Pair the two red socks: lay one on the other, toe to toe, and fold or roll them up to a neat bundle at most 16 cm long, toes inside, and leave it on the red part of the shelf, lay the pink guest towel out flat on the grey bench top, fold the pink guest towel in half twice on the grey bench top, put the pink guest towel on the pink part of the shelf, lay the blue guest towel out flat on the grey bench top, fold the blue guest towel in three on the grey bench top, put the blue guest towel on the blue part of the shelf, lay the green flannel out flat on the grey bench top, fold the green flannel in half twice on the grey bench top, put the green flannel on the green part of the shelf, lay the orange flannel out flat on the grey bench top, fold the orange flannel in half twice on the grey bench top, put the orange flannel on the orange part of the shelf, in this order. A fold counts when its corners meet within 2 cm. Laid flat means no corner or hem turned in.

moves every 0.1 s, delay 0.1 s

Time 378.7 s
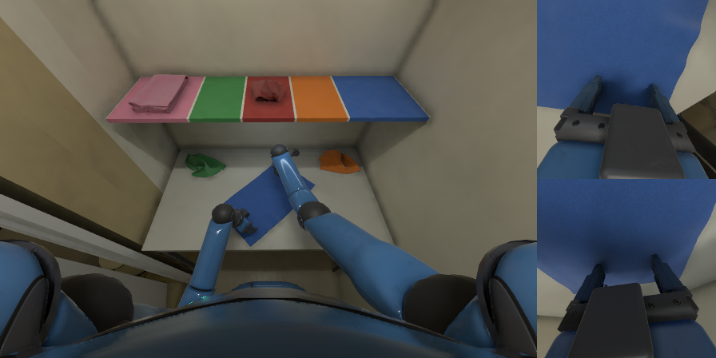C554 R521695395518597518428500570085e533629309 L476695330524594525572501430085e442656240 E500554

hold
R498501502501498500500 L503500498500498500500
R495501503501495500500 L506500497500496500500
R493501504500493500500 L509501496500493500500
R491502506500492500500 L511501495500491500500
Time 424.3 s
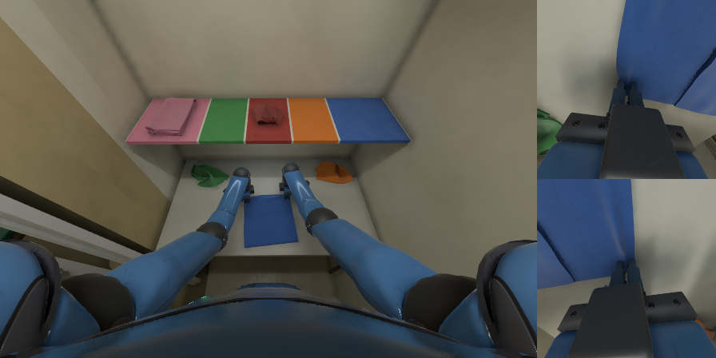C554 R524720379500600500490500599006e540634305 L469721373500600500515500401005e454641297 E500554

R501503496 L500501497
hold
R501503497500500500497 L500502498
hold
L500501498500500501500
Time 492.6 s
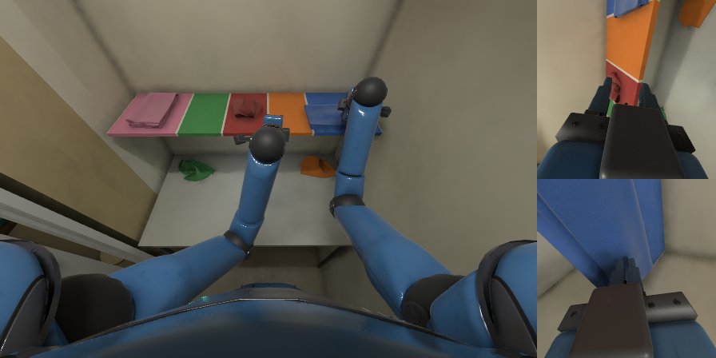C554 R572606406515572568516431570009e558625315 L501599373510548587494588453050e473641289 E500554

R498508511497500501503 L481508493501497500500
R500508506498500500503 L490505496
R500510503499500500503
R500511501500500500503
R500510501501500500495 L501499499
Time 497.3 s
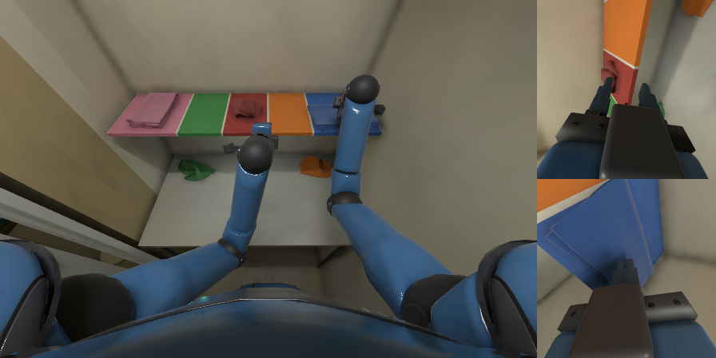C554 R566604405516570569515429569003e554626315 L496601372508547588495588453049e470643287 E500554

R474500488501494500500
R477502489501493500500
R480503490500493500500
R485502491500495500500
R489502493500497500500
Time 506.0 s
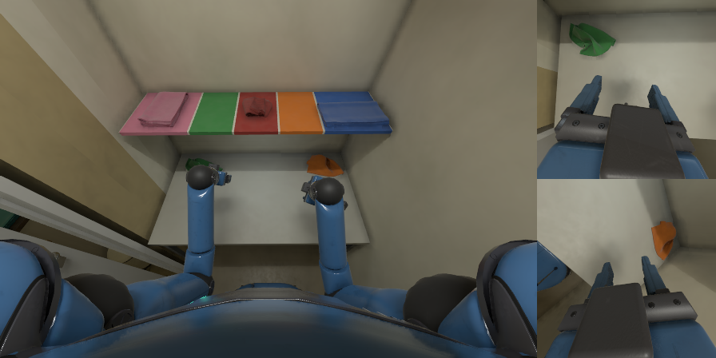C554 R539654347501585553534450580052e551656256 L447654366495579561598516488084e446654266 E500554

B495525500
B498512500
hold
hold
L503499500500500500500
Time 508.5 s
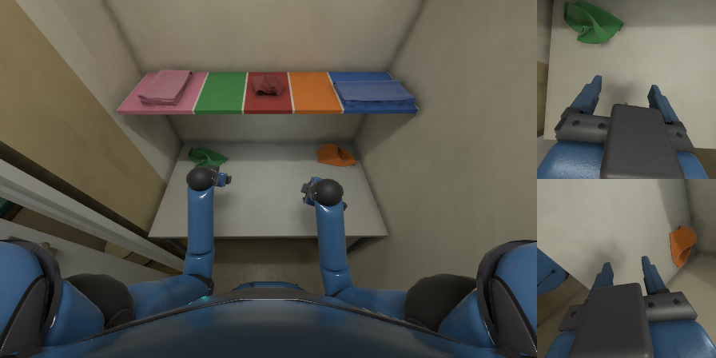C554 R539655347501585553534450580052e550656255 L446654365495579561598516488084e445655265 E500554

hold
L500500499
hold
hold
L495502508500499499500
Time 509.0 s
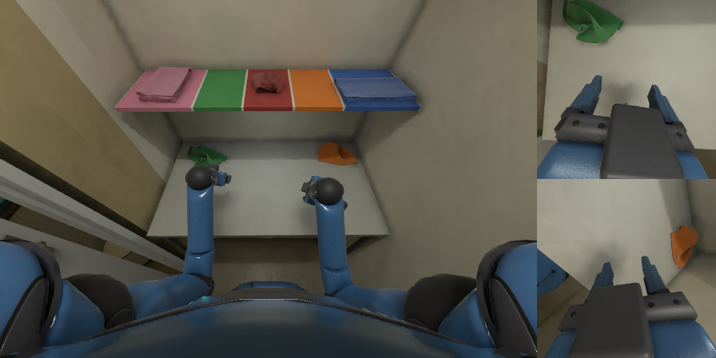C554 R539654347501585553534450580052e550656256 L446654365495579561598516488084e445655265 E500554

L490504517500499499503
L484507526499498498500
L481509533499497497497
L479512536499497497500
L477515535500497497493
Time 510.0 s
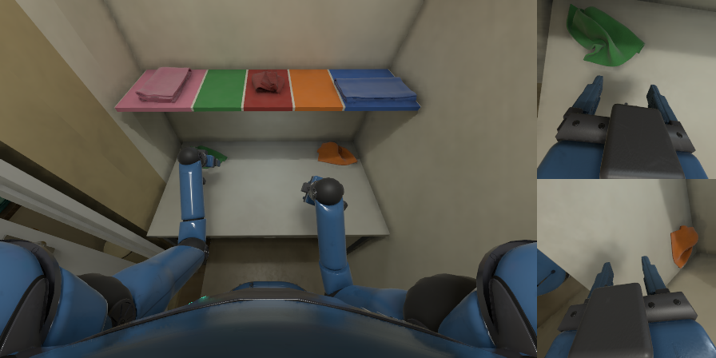C554 R539654347501585553534450580052e550656256 L426670398498581558600505497077e438646289 E500554

L481525529500497497500
L483525528499497497500
L483525527499497498500
L485526524499497499500
L487527521499498499503
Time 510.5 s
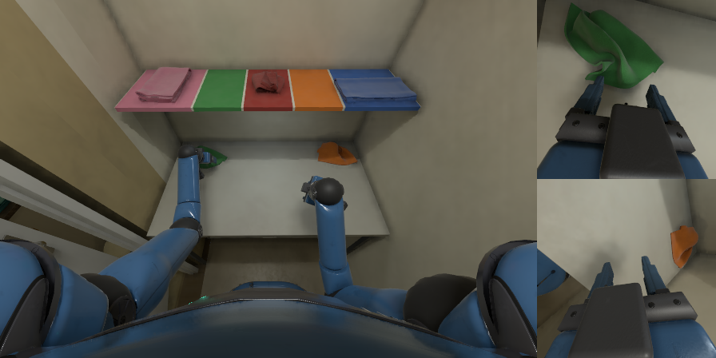C554 R539654347501585553534450580052e550656256 L416684413498583556600501502077e433637302 E500554

L490523516
L494517510500500500495
L497512505
L499509503
L500507501
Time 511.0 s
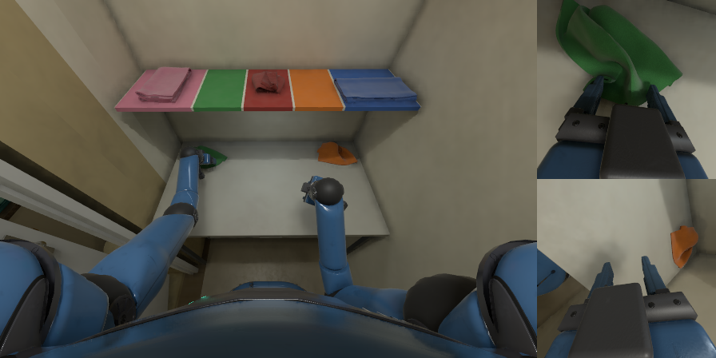C554 R539654347501585553534450580052e550656256 L413693419498583556600500503075e431631309 E500554

L500507500
L500505500
hold
hold
hold
R501502500499503501500 L506503495498498500500
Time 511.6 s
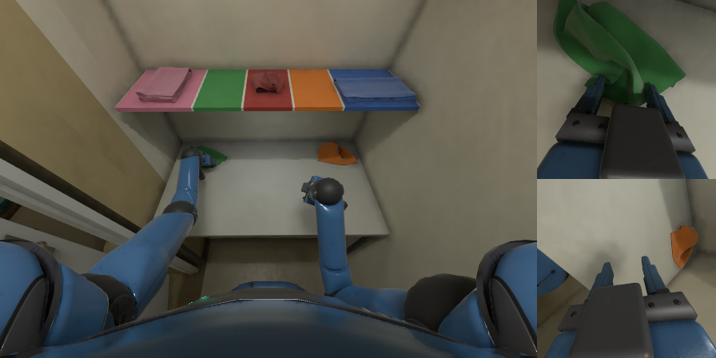C554 R539654347501585553534450579052e550656256 L413694420498583556600500503075e431630310 E500554

R503504499499506503500 L514503489496496500500
R505506499498508504500 L521503484495494499500
R507507499497510505503 L527503481494491499500
R508508499497512506500 L531504480493490499500
R507509499497513507500 L534504479492489499500
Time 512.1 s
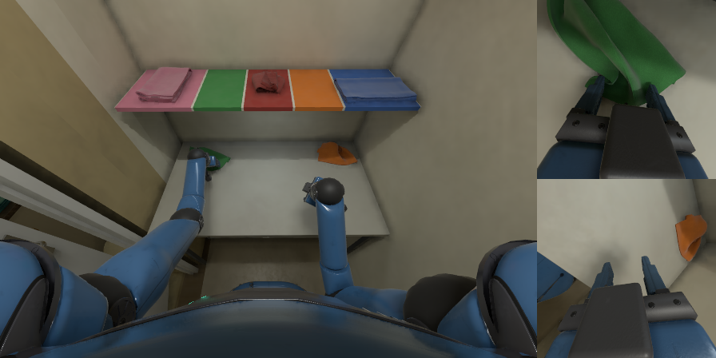C554 R541657346502587550549456575052e551656256 L423694413493586550599500514075e438636304 E500554

R507509499497514507500 L535504478492489498500
R507508499496514506503 L535504479493489498500
R507508499496513506495 L535504480494489498500
R508509499497513507500 L535504481494488497500
R508510498497514507500 L535504481494488497500
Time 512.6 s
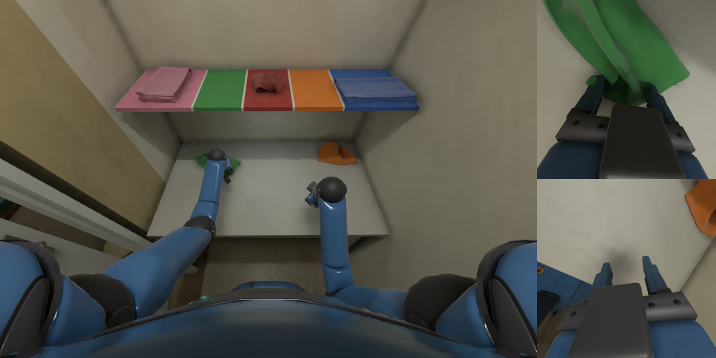C554 R545662346503590544571468562055e551656256 L441695402487592538594500534075e447640300 E500554

R507509499497514506505 L536504480494489497500
R507509500497513506500 L536504481495489497500
R507509499496513507500 L536504482495488497500
R507508498496513506500 L537503483494489497500
R506507499497512505500 L537503483495489497500
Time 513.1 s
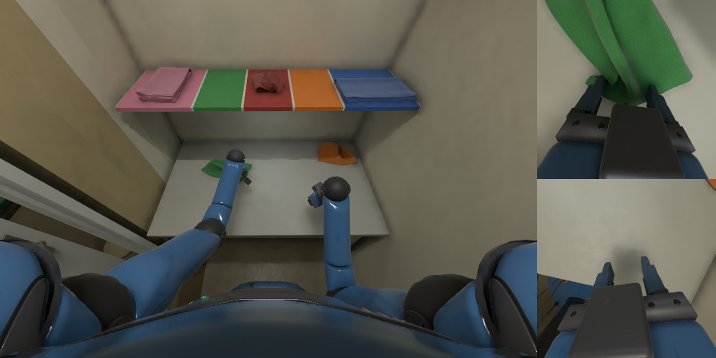C554 R549667345502593537589481543050e552656256 L460695393484595526584499554075e455639299 E500554

R505506499498509505500 L537503483496489497500
R504504499499506504500 L538503483496490497500
R502502499 L538503483496491497500
R500501500500501500500 L537503483497491496500
L537502484497491496500
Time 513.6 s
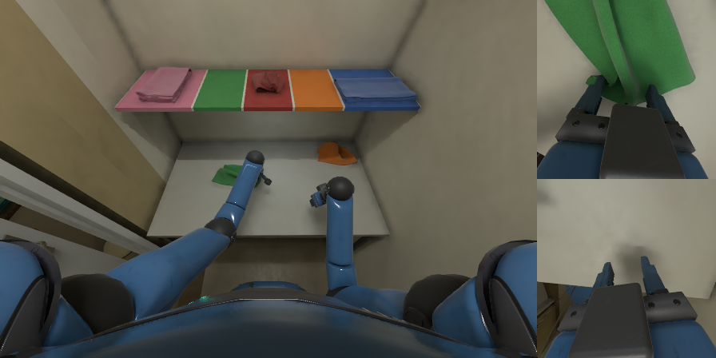C554 R551669344500594535594488532050e552656256 L480695384485597517573500568075e463638299 E500554

L537502484497491497500
L536503485497491497500
L532504487497491497500
L526504490497493497500
L519503492498495498500
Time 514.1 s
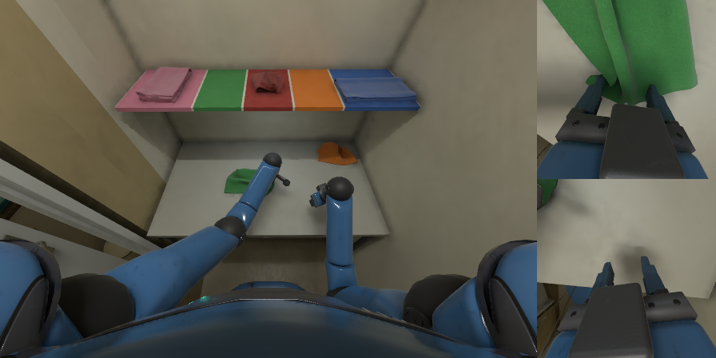C554 R551669344500594535594488531050e552656256 L498696377487599510561500580075e470635300 E500554

L510503496
L504503498
hold
hold
L498494499500503499500
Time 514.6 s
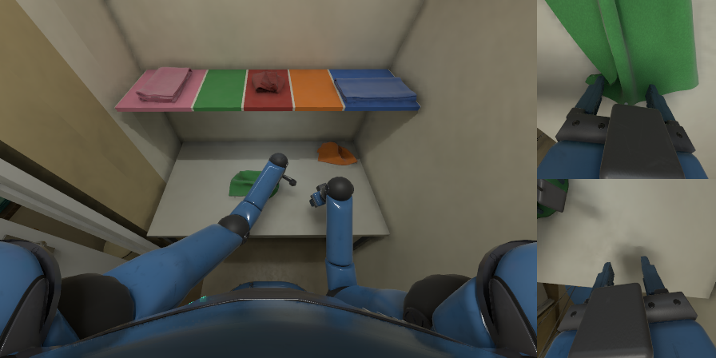C554 R551669344500594535594488531050e552656256 L502696375488599508558500581075e472634300 E500554

L496483499500507499500
L495474499500510500500
L494470498500513500503
L491475498499515500500
L488484498499516500495
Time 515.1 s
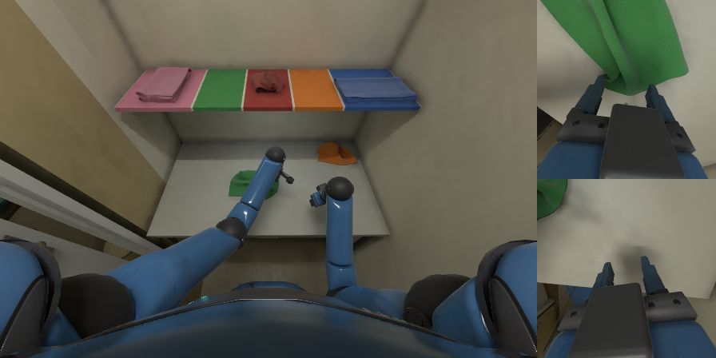C554 R551669344500594535594488531050e552656256 L499683375491599510574500568075e469637298 E500554

L485489499499517500500
L484491499498517500492
L482493498498517499500
L480494498499517499500
L479494498499517500500
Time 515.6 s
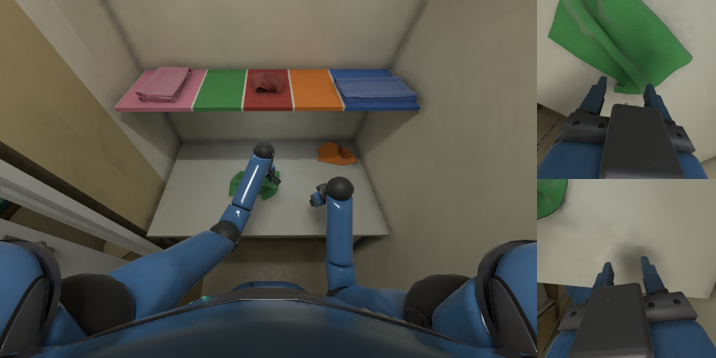C554 R551669344500594535594488531050e552656255 L489678374495599510592500540067e463640296 E500554

L479495498499517500495
L479497498499517500500
L480497498499517500500
L479498497499517500500
L479498496499517500496
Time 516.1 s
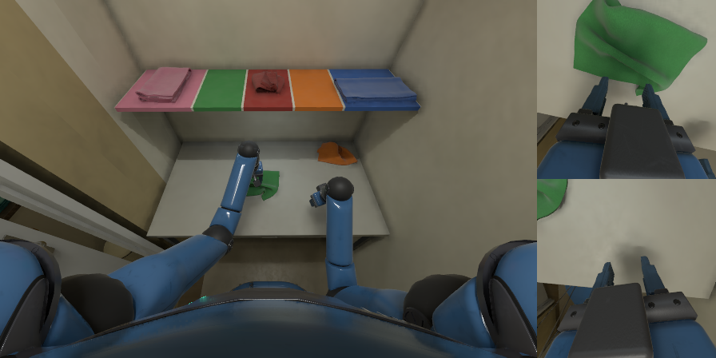C554 R551669344500594535594488531050e552656255 L478677372499600510600500508062e457642294 E500554

L479499497498517500500
L480499498498517501500
L480500498498517501500
L481501498498517501500
L482502498498517501500
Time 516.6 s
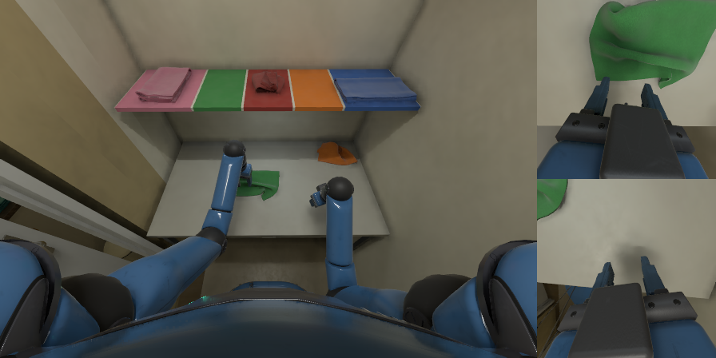C554 R551669344500594535594488531050e552656255 L467676371501600506597501476058e453643293 E500554

L483503498498517501497
L482503497498516501507
L481503497499516501505
L481504497499517501500
L483505497498517501500
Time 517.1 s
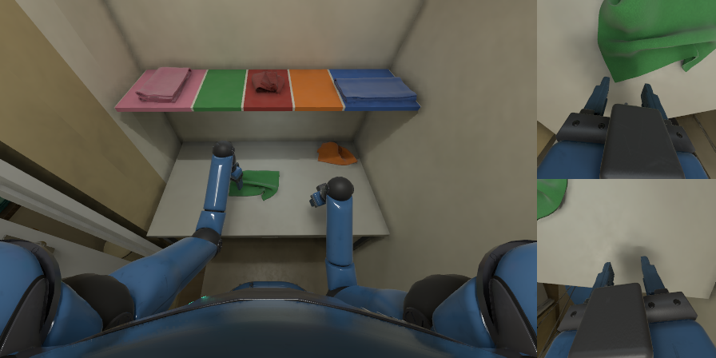C554 R551669344500594535594488531050e552656255 L457678370501600503584501446053e449644293 E500554

L484505497498516501500
L486505497499515501500
L488505498499512501500
L491504499499508500500
L495502499499504500503
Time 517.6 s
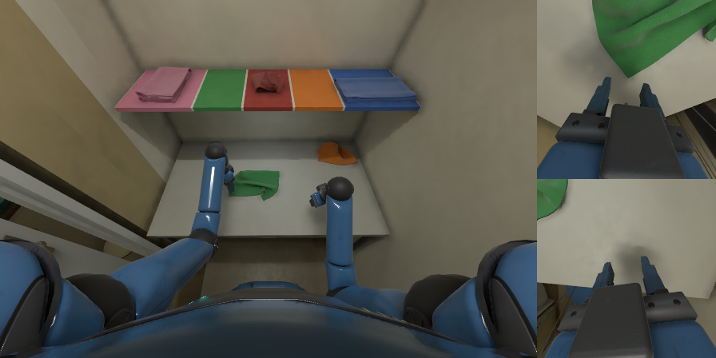C554 R551669344500594535594488531050e552656256 L449681369500600500568500427053e446644292 E500554

hold
hold
hold
L500499500500500500503
L500499500500500500496
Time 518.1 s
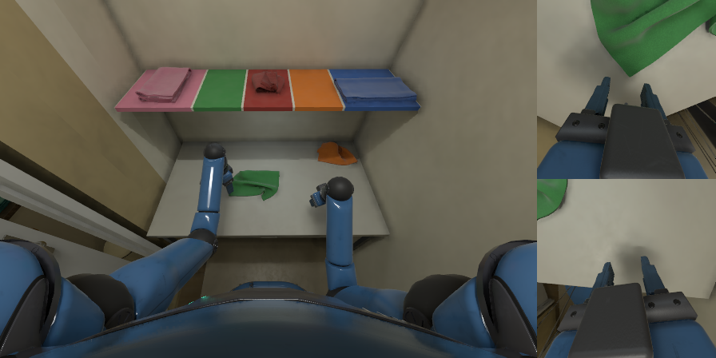C554 R551669344500594535594488531050e552656256 L449681369500600500567500426056e446644292 E500554

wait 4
L500500499
hold
hold
hold
R493501503498499500500 L500500500500502500500
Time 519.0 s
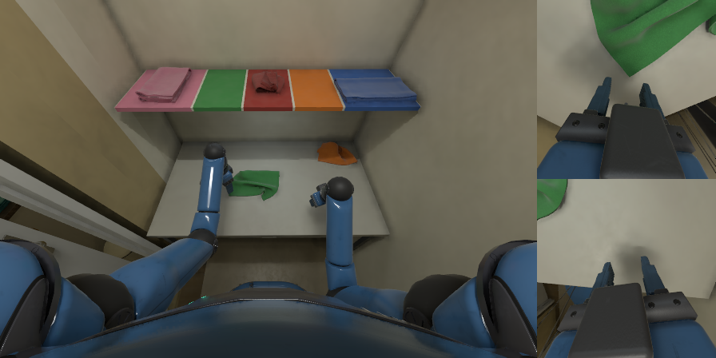C554 R551669344500594535594488531050e552656255 L449681369500600500567500426052e446644292 E500554

R484502507497499500503 L501500501500505500503
R474504512496498499500 L503500502500509500500
R466507515494497499500 L503501503500511500500
R462509516493497500495 L503503504500512500500
R460511516493496500500 L503505504500514500503
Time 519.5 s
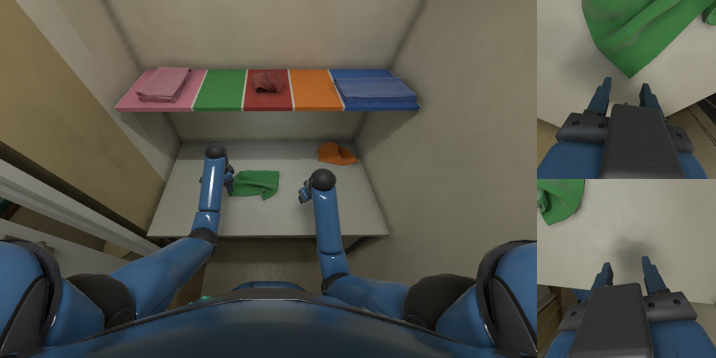C554 R536673351500597526593490536053e548654266 L450682370500600499554500416055e447644293 E500554

R460513516493496499500 L504505503501514500494
R460514516493496499493 L504505503501514500500
R460515515494496500500 L503507502500514500500
R460516514494496500500 L503508503500514500500
R458517515492496500500 L503509502500513500500
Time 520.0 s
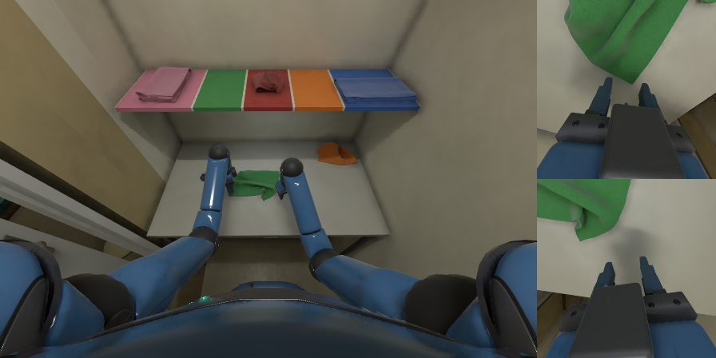C554 R514681359501599513589494544046e540649281 L452686372500600500530500404049e447644294 E500554

R458518515492496500500 L502510501500513500500
R467519513493497501500 L502512501500513500500
R477519508494498501500 L501512501500512500503
R487517505 L501511501500509500500
R495514502499499501500 L500511500500506500500
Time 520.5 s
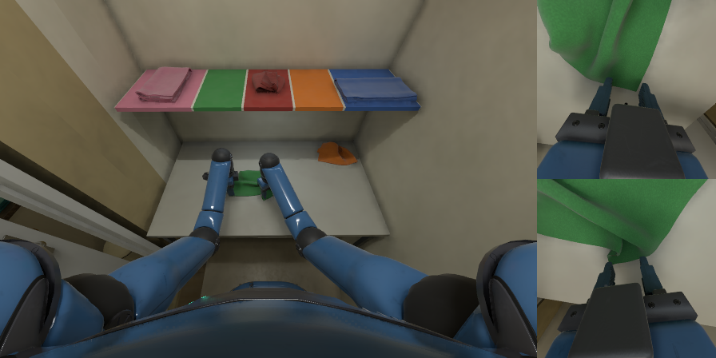C554 R499691365501600500587499549046e531641293 L453692372500600499508500400049e448644293 E500554

R499511500 L500509499501504500500
R501508500 L500508499500501500503
R501507500 L500507500500500500496
R500507500 L500506500
R500505500
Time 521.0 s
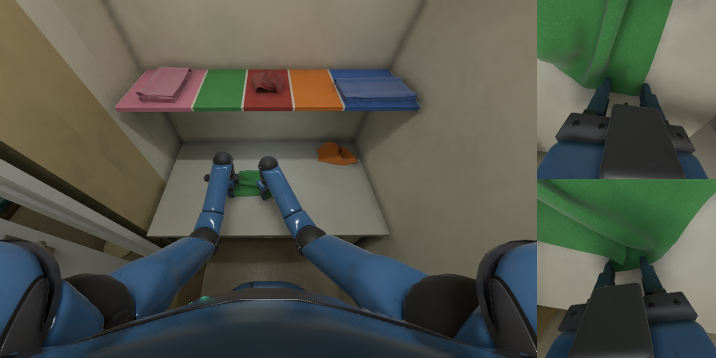C554 R498696366500600500587500549046e531641293 L453696373500600500504500400052e448644293 E500554

hold
L500504500
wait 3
R501503500500500499494 L500504501499500500493
R502503501500500499490 L500504502499500500490
R503503501499500499490 L500504503500500500490
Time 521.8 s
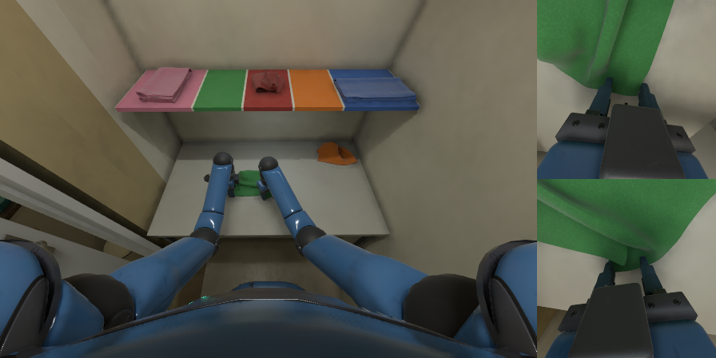C554 R498696366500600501587500549046e531641293 L453696373500600500504500400048e448644294 E500554

R504503501499500500490 L500504503500500500490
R504503502 L500504503499499500490
R504503502500500499490 L500504503499499500490
R504503502500500499490 L499504503
R504503502500501499490 L499504503500500500493
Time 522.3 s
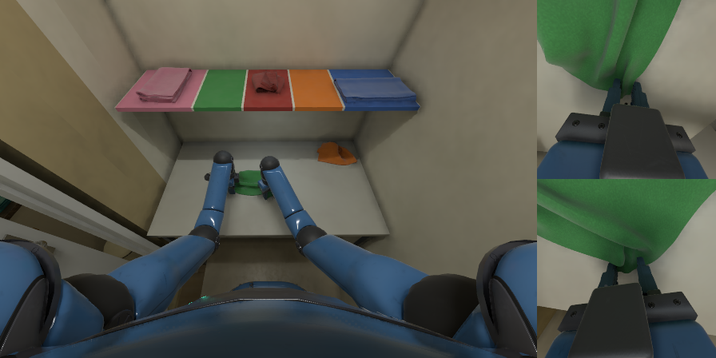C554 R500696367500600500587500550037e532641294 L453696375500600500504500400022e448643295 E500554

R504503502 L499504503
R504503501499500500490 L500504503499500500494
R504503501499500500490 L500504504
R504503502500500499490 L500504504499500500496
R504503502500500499490 L499504503
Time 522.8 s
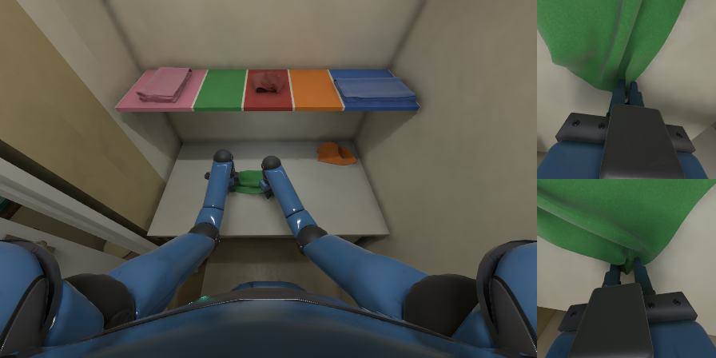C554 R501696367499600500587500549022e533641294 L453696377500600500504500400007e448642297 E500554

R503503502499500499491 L499504503
R502503501499500499491
R501503501500500500491 L500504501500500500497
R501503501500500500493
hold
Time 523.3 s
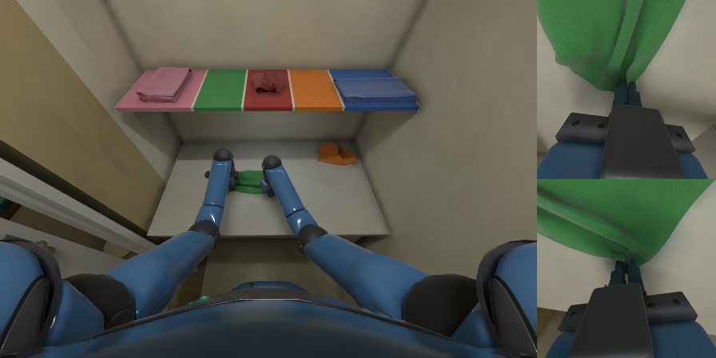C554 R502696368500600501587500550010e533641294 L453696377500600500504500400005e448641298 E500554

hold
R501504500
L500504500500500500507
hold
hold
R501501501500497499500 L500502500501500501500
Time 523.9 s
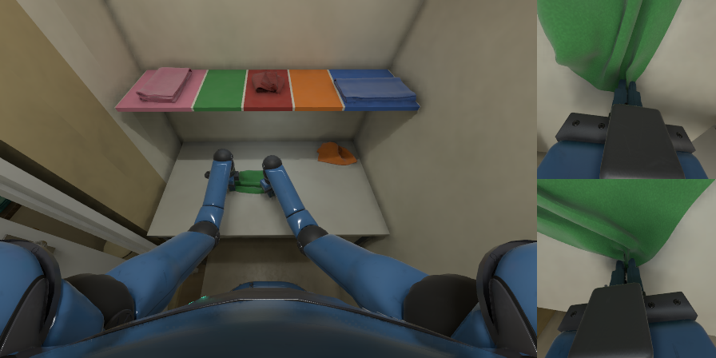C554 R502696368500600501587500550008e533641294 L453696377500600501504501400006e448641298 E500554

R502499501502494499500 L500499499502501501500
R503495502503491499500 L500495499503501500500
R504491502504488499500 L501491498504501500500
R505488502505485499500 L502487498505502500500
R505485502506484498500 L502485497506502500500
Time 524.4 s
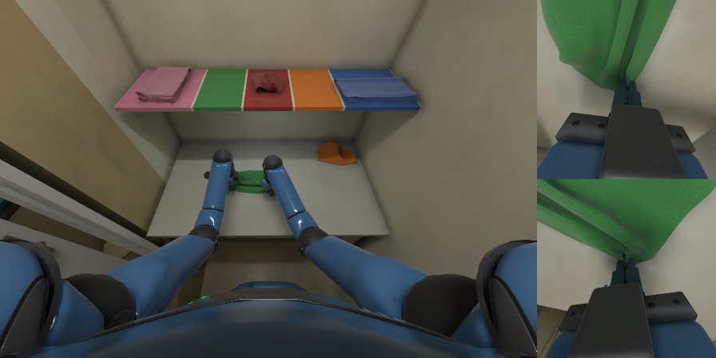C554 R503693368500600506578496563007e534643290 L453693376500600506502506400006e448644293 E500554

R505484503506484498500 L501484498506502500500
R505485504506485498500 L501485498506502500500
R505484504507485497500 L502484499507501500500
R505483504507485497500 L502484499508500500500
R505483503507486496500 L503483499508500500500
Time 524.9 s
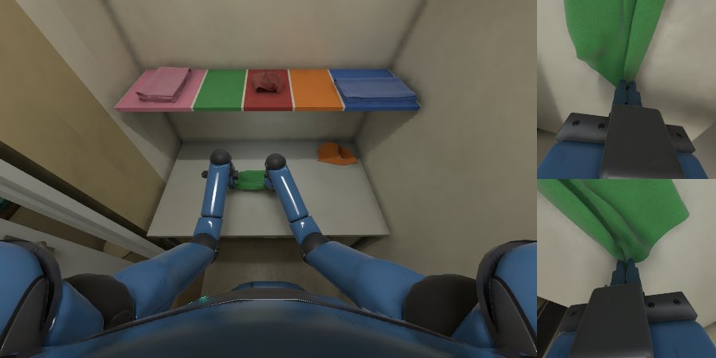C554 R506684370501598518555484582006e535645287 L454684375500598518499518402006e448647287 E500554

R505482503508486496500 L504482499508500500500
R506480503508486496500 L504480499508500500500
R507479504508486496500 L504479499508500500500
R507478505508486496500 L505478499508500500500
R508476505509487496500 L506476500508500500500
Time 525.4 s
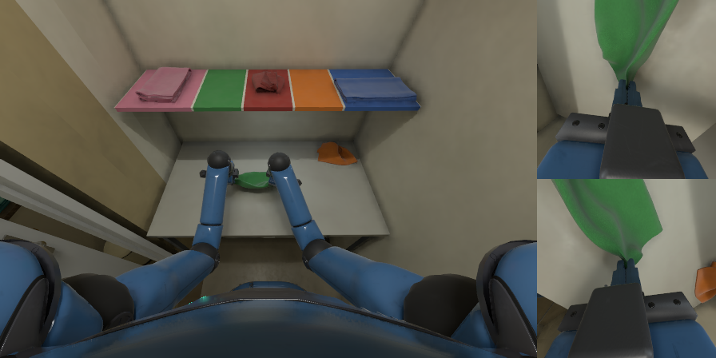C554 R509673372501594533530468590005e537647284 L456674375500594533499533406005e448649282 E500554

R510473505510489496500 L508473500509500500500
R511470506510491495500 L510470501511500500500
R512466506510492495500 L512467502511500500500
R513464506511492495500 L512464504511500500500
R513465506511492496500 L512463505511500500500
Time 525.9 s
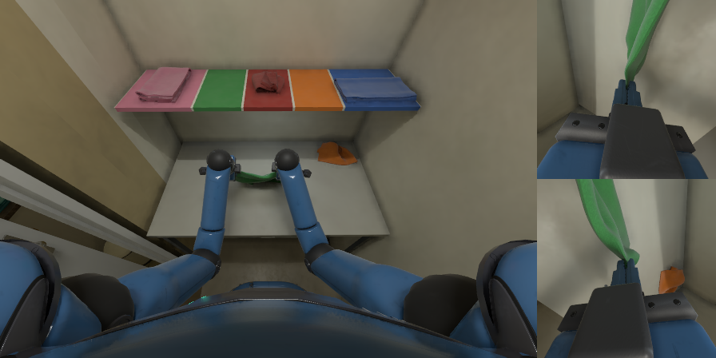C554 R515657375501586550509450586005e539648282 L461657376500586550499550414005e450650280 E500554

R514466506510494497500 L512464505510500500500
R513466506510497498500 L512465504510500500500
R512466505510499499500 L511466504509500500500
R511468504509500499500 L510468505509500500500
R509470504508500500500 L509471505508500500500
